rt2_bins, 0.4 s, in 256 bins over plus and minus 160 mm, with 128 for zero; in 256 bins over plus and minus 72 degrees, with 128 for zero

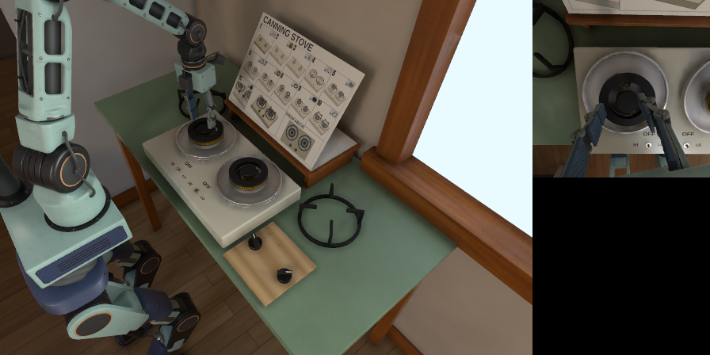R 448 117 144, 0 0 -100, 26 -97 0, 59. Base. Camera 28 -707 895, 42 51 -75, 78 -62 1

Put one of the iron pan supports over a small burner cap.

0 147 195 125 128 128 144 147 128 128 128
